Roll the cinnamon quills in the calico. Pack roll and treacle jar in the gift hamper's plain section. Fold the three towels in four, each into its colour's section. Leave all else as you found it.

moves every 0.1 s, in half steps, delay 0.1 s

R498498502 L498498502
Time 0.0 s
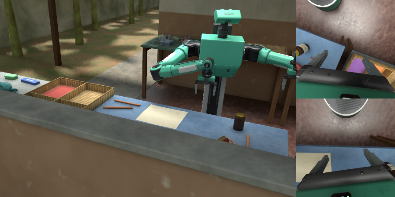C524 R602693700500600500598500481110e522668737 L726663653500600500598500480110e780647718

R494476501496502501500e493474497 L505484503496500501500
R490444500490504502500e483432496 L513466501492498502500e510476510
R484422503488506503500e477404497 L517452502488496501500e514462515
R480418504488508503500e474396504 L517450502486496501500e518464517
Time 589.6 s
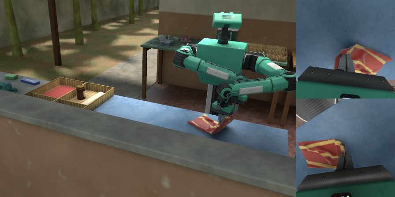C524 R634695638496600493578499437003e552621678 L609699613505600506422500563002e698634624

R480450523 L484452520500498500500
R478452523502498500500 L484452520e488476503
R476452524 L484452520498498500500e486474503
R478450523500498500500 L482452520498498500500e484478501
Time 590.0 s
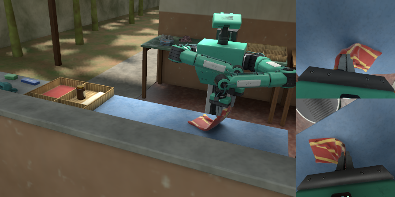C524 R630685643496600494579499438003e546615682 L606689617505600506422500562002e695629624

R478450523500498500500 L482452520e484478501
R479452525502498500500 L484452520500496500500e484478503
R479446525502496500500 L488448519500494500500e489478504
R483436524500494500500 L492440518500494500500e491472504
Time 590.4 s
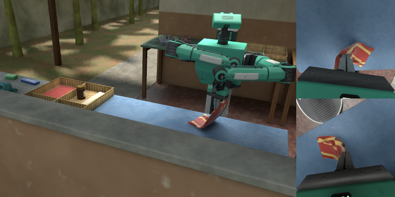C524 R625674648497600495580499440003e541609686 L602679621504600505420500560002e693624625

R485432524500492500500 L494436518500494500500
R485436526500492500500 L493436516500494500500
R485438524500494500500 L493438514500494500500
R485436524500494500500 L491436514500492500500
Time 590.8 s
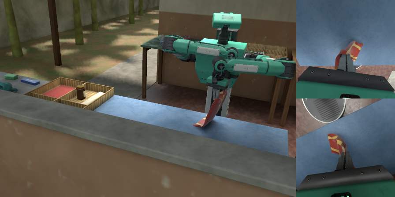C524 R622660653497600494583499444003e536602690 L601665624504600505418500557002e691617626

R483436524500492500500 L491436516500492500500e486466509
R483438524500492502500 L495438515500492498500e488464511
R485444524500486502500 L503444514500486498500e496472509
R486450521500478500500 L508450510500478500500e506476509
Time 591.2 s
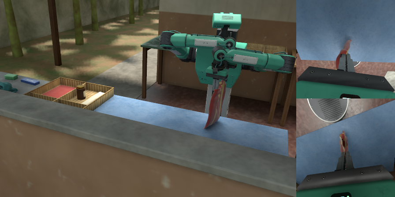C524 R618646657497600494586499449003e533597695 L600652627504600506414500551002e690610628

R484454520500474500500 L514452509500474500500
R484452520500472500500 L515454511500472500500
R484452520500474500500e485488516 L513454512500474500500
R484454520500474500500 L512452510500474500500
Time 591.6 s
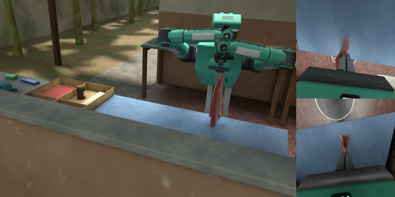C524 R615636661499600493594499467003e530594698 L603642629502600506406500533002e693605630

R484454520500474500500 L514452509500474500500
R482456520500474500500 L517458511500474500500
R483464518500472500500 L519468514500472500500
R485478516500470502500 L519478520500470500500e519480510
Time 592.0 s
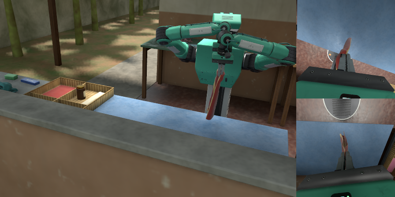C524 R611627665500600493599499487003e526593701 L606632630501600506401500514002e696600632

R486486513500470502500e486494513 L519482522500470498500
R486484513500470500500e485482524 L519484520500470498500
R485482516500470500500e485492517 L519482520500470500500
R485484516500470500500e485506507 L519482522500470500500
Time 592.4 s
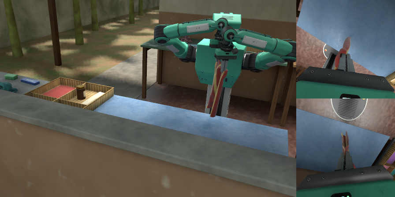C524 R608623668501600493600499510003e523591705 L610629634500600506400501490002e701596635

R486486513500470500500e486510503 L521482522500470500500
R485484514500470500500e486498513 L521484520500470500500
R485484514500470500500e486488521 L521482522500470500500
R485484516500468500500e487494515 L521482522500470500500
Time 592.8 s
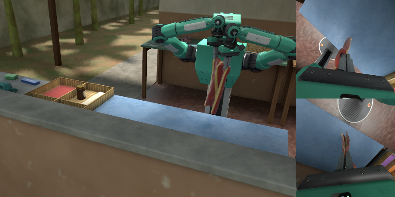C524 R604620670503600494595499532003e520590708 L615625639498600506405500468002e706593637

R485484516500468500500e487504507 L521482522500470500500
R485484514500470500500e488498513 L519486522500468500500
R486490509500470500500e489490517 L518490527500468500500
R490494508500470500500e492498510 L515494532500470500500
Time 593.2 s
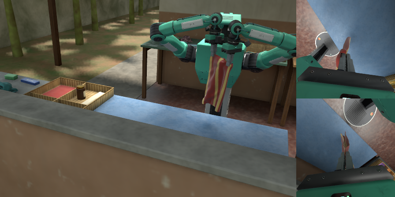C524 R601617672504600495584499554003e517589711 L619622643497600505416500446002e712590640

R491494508500468500500 L515496533500470500500
R491496506500468500500 L515496533502468500500
R491496504500468500500e493504504 L514494536502468500500
R491496506500468500500e493490514 L514496536500468500500
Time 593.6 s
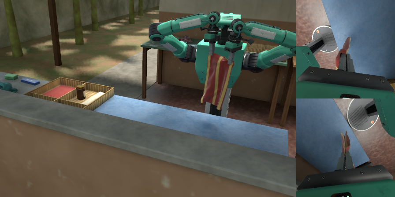C524 R599616673506600496569499572003e516591712 L623621650495600505431500428002e716587643

R491494508500468500500e493498508 L516494537500468500500
R491496508498468500500e494508499 L516494537500468500500
R491498506500468500500e493504504 L516494535500468500500
R491496506500470500500e494492511 L515496530500470500500
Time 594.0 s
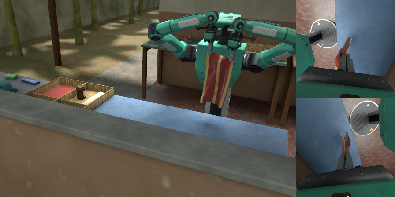C524 R597616674506600497549499587003e514590714 L626621658494600503450500413002e720583647

R495496505500482500500e498494511 L509496521500482500500
Re498500502
L500498502
hold
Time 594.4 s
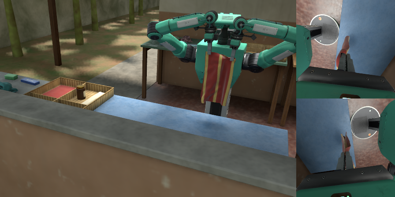C524 R596615675507600498540499592003e514589715 L628620661494600503460500408002e722582649

R498500502
hold
hold
R501498504 L501498504
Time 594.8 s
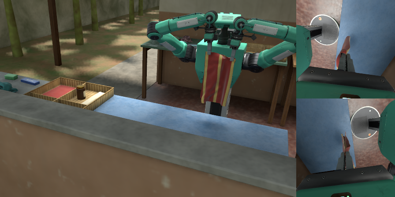C524 R596615675507600498540499592003e514589715 L628620661494600503460500408002e722582649

L501498504
hold
hold
hold
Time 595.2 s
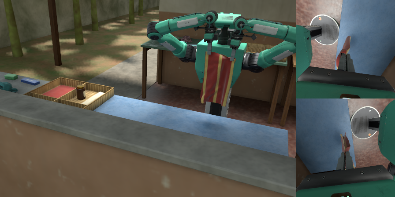C524 R596615675507600498540499592003e514589715 L628620661494600503460500408002e722582649

hold
hold
hold
hold
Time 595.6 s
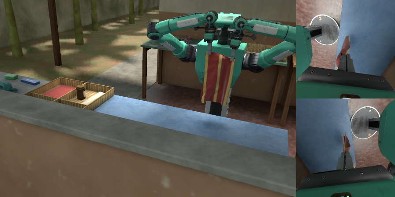C524 R596615675507600498540499592003e514589715 L628620661494600503460500408002e722582649

hold
hold
hold
hold
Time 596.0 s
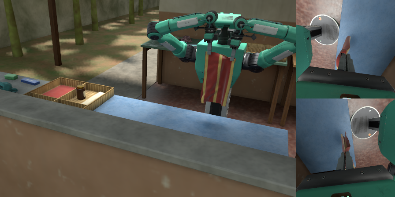C524 R596615675507600498540499592003e514589715 L628620661494600503460500408002e722582649

hold
B500499500
B500496500
B500491500
B500486500
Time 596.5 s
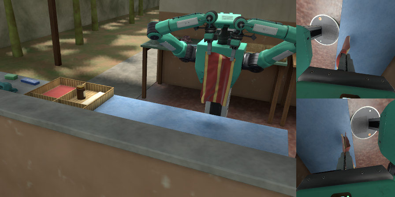C524 R596615675506600498540499592003e512589716 L627620661494600503460500408002e720582650

B499481500
B499477500
B499473501
B500469501
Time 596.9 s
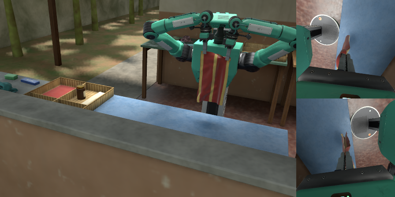C524 R587615679507600498540499592003e503589720 L619620665494600503460500408002e711582654

B499464500
B499460500
B499457500
B499453500
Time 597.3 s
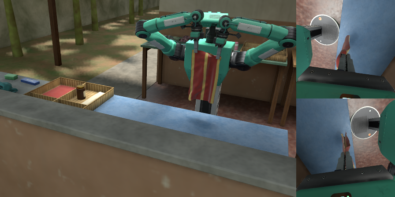C524 R573615686506600498540499592003e488589727 L604620672494600503460500408002e696582661

B499449500
B499446501
B498444501
B498441500
